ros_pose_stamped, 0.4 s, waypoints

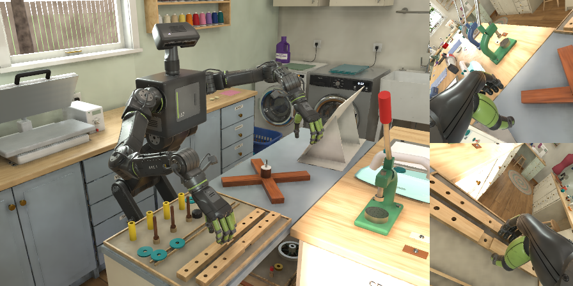R 591 -489 54, 0 0 -100, 100 -5 0, 40, tips 15 20 124, 21 74 125, 4 74 125, -12 75 122, -28 77 109. L 600 90 153, 0 0 -100, -94 35 0, 65, tips 15 -7 125, 21 -86 125, 4 -86 126, -12 -87 122, -27 -89 109. Base. Camera 1088 -1209 663, -54 76 -36, 82 57 -2
right_pose: {position: {x: 0.5914, y: -0.4892, z: 0.0535}, orientation: {x: -0.725, y: -0.689, z: -0.001, w: 0.002}}
right_gripper: {position: 0.0396}
right_thumb: {thumb_x: 0.0151, thumb_y: 0.0196, thumb_z: 0.1241}
right_index: {index_x: 0.0212, index_y: 0.0740, index_z: 0.1254}
right_middle: {middle_x: 0.0041, middle_y: 0.0744, middle_z: 0.1249}
right_ring: {ring_x: -0.0124, ring_y: 0.0748, ring_z: 0.1218}
right_little: {little_x: -0.0279, little_y: 0.0768, little_z: 0.1095}
left_pose: {position: {x: 0.6004, y: 0.0896, z: 0.1531}, orientation: {x: -0.569, y: 0.822, z: 0.000, w: 0.001}}
left_gripper: {position: 0.0646}
left_thumb: {thumb_x: 0.0152, thumb_y: -0.0067, thumb_z: 0.1246}
left_index: {index_x: 0.0212, index_y: -0.0864, index_z: 0.1255}
left_middle: {middle_x: 0.0041, middle_y: -0.0862, middle_z: 0.1255}
left_ring: {ring_x: -0.0124, ring_y: -0.0866, ring_z: 0.1216}
left_little: {little_x: -0.0274, little_y: -0.0891, little_z: 0.1092}
base: {forward: 0.0000, left: 0.0000, turn_left: 0.000}

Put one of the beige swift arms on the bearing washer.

right_pose: {position: {x: 0.5945, y: -0.4903, z: 0.0248}, orientation: {x: -0.725, y: -0.689, z: -0.002, w: 0.001}}
right_gripper: {position: 0.0398}
right_thumb: {thumb_x: 0.0148, thumb_y: 0.0188, thumb_z: 0.1245}
right_index: {index_x: 0.0212, index_y: 0.0742, index_z: 0.1254}
right_middle: {middle_x: 0.0041, middle_y: 0.0742, middle_z: 0.1255}
right_ring: {ring_x: -0.0124, ring_y: 0.0747, ring_z: 0.1218}
right_little: {little_x: -0.0279, little_y: 0.0767, little_z: 0.1095}
left_pose: {position: {x: 0.6002, y: 0.0913, z: 0.1546}, orientation: {x: -0.572, y: 0.820, z: 0.001, w: 0.001}}
left_gripper: {position: 0.0649}
left_thumb: {thumb_x: 0.0153, thumb_y: -0.0062, thumb_z: 0.1247}
left_index: {index_x: 0.0212, index_y: -0.0869, index_z: 0.1256}
left_middle: {middle_x: 0.0042, middle_y: -0.0868, middle_z: 0.1249}
left_ring: {ring_x: -0.0124, ring_y: -0.0868, ring_z: 0.1216}
left_little: {little_x: -0.0280, little_y: -0.0896, little_z: 0.1089}
